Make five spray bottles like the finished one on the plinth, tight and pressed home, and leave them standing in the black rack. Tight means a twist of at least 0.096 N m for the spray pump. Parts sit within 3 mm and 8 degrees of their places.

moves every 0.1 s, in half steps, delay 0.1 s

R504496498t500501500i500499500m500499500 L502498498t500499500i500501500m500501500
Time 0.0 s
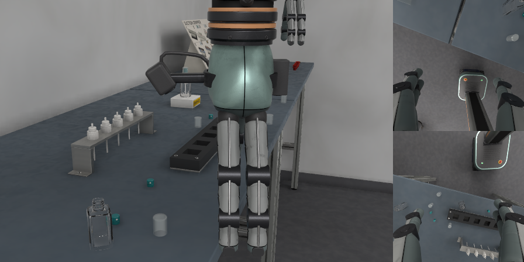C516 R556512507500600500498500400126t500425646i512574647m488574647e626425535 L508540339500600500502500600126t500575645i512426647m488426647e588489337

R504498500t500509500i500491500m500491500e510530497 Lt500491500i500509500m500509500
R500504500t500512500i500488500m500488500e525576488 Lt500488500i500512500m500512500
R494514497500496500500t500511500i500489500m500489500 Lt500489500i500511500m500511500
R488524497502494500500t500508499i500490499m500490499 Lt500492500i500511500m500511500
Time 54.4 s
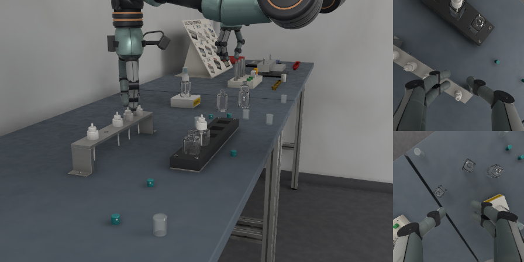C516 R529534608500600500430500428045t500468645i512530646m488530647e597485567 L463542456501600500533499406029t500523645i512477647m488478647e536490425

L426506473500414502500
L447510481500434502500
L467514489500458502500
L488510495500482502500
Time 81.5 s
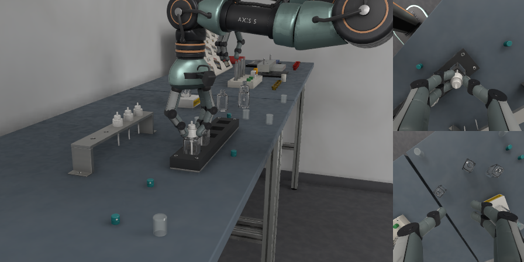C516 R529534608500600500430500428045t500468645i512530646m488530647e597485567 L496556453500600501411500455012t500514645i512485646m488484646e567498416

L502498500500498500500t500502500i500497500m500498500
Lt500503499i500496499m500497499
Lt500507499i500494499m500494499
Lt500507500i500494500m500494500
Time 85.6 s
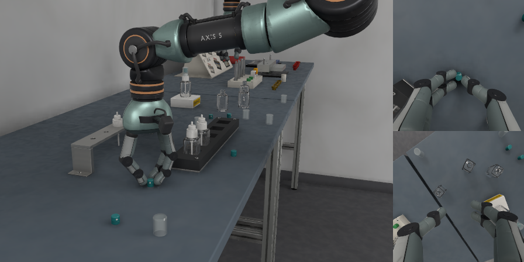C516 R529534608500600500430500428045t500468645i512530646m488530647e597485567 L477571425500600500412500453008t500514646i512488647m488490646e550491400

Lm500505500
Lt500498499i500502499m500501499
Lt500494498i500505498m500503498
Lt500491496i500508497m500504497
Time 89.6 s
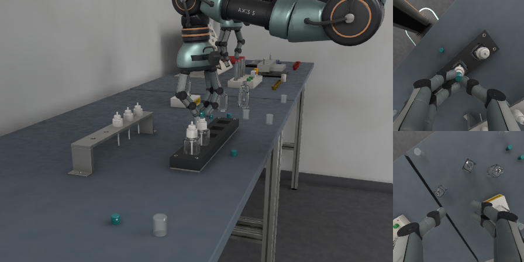C516 R529534608500600500430500428045t500468645i512530646m488530647e597485567 L501550470507600499411506456000t500511644i512489646m488500643e568499435

L502500498
L502494496
L502490498
L502488498
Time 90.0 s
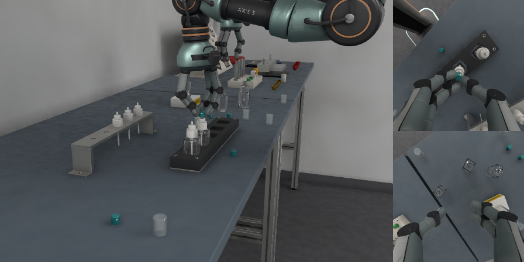C516 R529534608500600500430500428045t500468645i512530646m488530647e597485567 L501549470507600499411506456000t500511644i512489646m488500643e568499435

hold
hold
hold
hold
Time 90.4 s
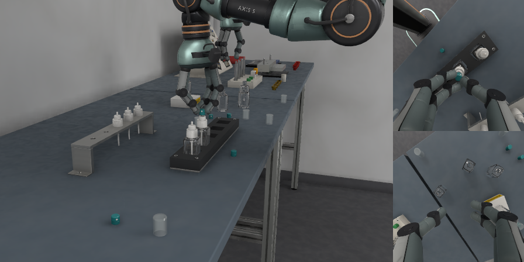C516 R529534608500600500430500428045t500468645i512530646m488530647e597485567 L502548470507600499411506456000t500511645i512489647m488500643e569499435

L500504498t500493498i500510496
L500508498t500498499i500504499
L502506498t500501500i500499500m500499500
Lt500502500i500498500m500497500
Lt500503500i500497500m500496501
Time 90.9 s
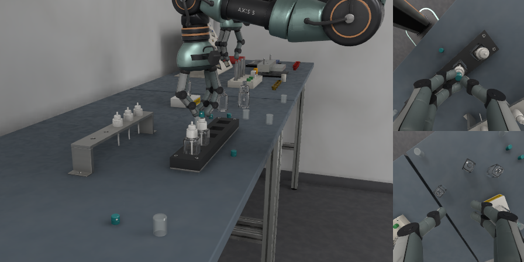C516 R529534608500600500430500428045t500468645i512530646m488530647e597485567 L501549470507600499411506456001t500512645i512488647m488500643e568499435

Lt500504500i500496500m500495501
Lt500508500i500494500m500487502
Lt500506501m500486503
Lt500503501m500488503
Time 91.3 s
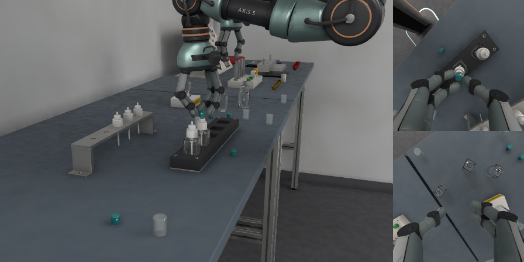C516 R529534608500600500430500428045t500468645i512530646m488530647e597485567 L501549470507600499411506456010t500517645i512484647m488494644e569499435

Lm500493502
L500490498m500496501
L500480496
L497468490
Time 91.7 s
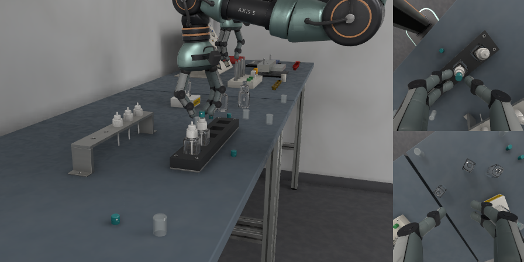C516 R529534608500600500430500428045t500468645i512530646m488530647e597485567 L501549470507600499411506456021t500520646i512481647m488483647e569499435

L492464477
L479480446500500502500
L467500417
L461516400502500502500
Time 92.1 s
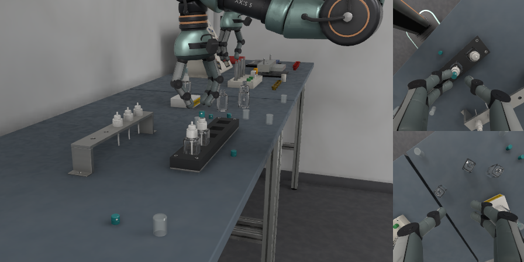C516 R529534608500600500430500428045t500468645i512530646m488530647e597485567 L499543464506600499410505456022t500520646i512481647m488481647e565499429

L458524392
L458526392502498502500
L457526394
L457526396500500504500
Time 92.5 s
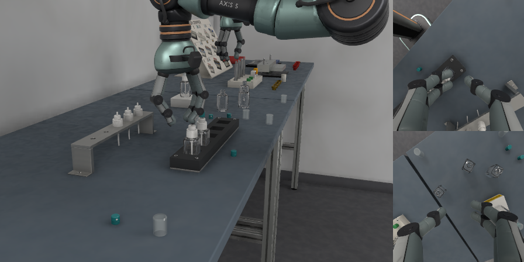C516 R529534608500600500430500428045t500468645i512530646m488530647e597485567 L490548443505600500411504455022t500520646i512481647m488481647e557494405

L457526396
L459528398500500504500
L459528396502500504500
L457528394
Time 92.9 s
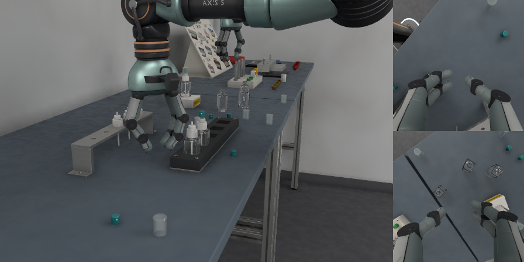C516 R529534608500600500430500428045t500468645i512530646m488530647e597485567 L480554420503600500411503455022t500520646i512481647m488481647e551486388

L457528396500500504500
L460528404500500504500
L467526417
L477522440
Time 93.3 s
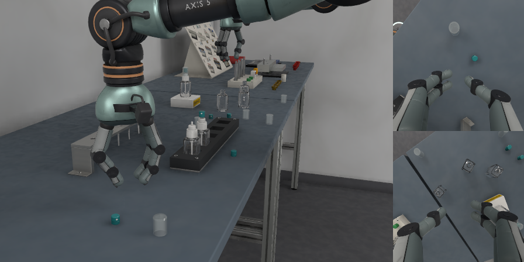C516 R529534608500600500430500428045t500468645i512530646m488530647e597485567 L471561399501600501411501455022t500520646i512481647m488481647e545479382

L489518467
L497510488
hold
L504498500500500502500
